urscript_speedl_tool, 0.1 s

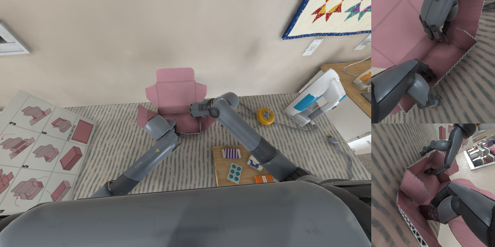R 59 601 421, -2 89 46, -100 0 -4, 0, tips 17 41 122, 24 54 124, 6 53 123, -13 52 120. L -70 624 311, -1 99 -13, -12 -13 -98, 49, tips 17 -15 123, 27 -80 125, 6 -80 125, -15 -79 121. Base. Head -5 59. Camera 1553, 0 86 52, 100 0 0

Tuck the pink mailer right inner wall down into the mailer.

speedl(in_tool([0.000, 0.000, 0.000, 0.00, 0.00, 0.00]), a=5) # right
rq_move(255) # right
set_thumb([0.000, 0.000, 0.000]) # right
set_index([0.000, 0.000, 0.000]) # right
set_middle([0.000, 0.000, 0.000]) # right
set_ring([0.000, 0.000, 0.000]) # right
speedl(in_tool([0.000, 0.000, 0.000, 0.00, 0.00, 0.00]), a=5) # left
rq_move(132) # left
set_thumb([0.000, 0.000, 0.000]) # left
set_index([0.000, 0.000, 0.000]) # left
set_middle([0.000, 0.000, 0.000]) # left
set_ring([0.000, 0.000, 0.000]) # left
set_base([0.000, 0.000, 0.00])
set_head([0.00, 0.00])
